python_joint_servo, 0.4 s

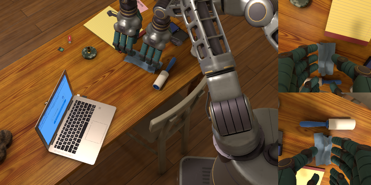R joints -37 84 18 57 -38 56 -88, 605 460 109, 3 6 -100, -91 42 0, 44, tips 0 -38 231, 37 35 234, 0 35 235, -37 34 235. L joints 8 54 -41 80 22 46 108, 666 588 109, -3 -4 -100, 90 -43 -1, 44, tips 0 37 232, 37 -34 235, 0 -35 234, -37 -34 234. Torso joints 147. Camera -635 498 1679, 54 2 -84, 6 -100 2
right.servo_j([-0.641, 1.463, 0.307, 1.002, -0.670, 0.977, -1.544])
right.gripper.move(0.044)
right.move_thumb(0.000, -0.038, 0.231)
right.move_index(0.037, 0.035, 0.234)
right.move_middle(0.000, 0.035, 0.235)
right.move_ring(-0.037, 0.034, 0.235)
left.servo_j([0.145, 0.937, -0.707, 1.400, 0.384, 0.810, 1.885])
left.gripper.move(0.044)
left.move_thumb(0.000, 0.037, 0.232)
left.move_index(0.037, -0.034, 0.235)
left.move_middle(0.000, -0.035, 0.234)
left.move_ring(-0.037, -0.034, 0.234)
torso.move(0.147)

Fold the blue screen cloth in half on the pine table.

right.servo_j([-0.640, 1.461, 0.311, 0.989, -0.664, 0.997, -1.552])
right.move_middle(0.000, 0.035, 0.234)
right.move_ring(-0.037, 0.035, 0.235)
left.servo_j([0.144, 0.935, -0.710, 1.386, 0.380, 0.835, 1.890])
left.move_thumb(0.000, 0.038, 0.232)
left.move_index(0.037, -0.035, 0.235)
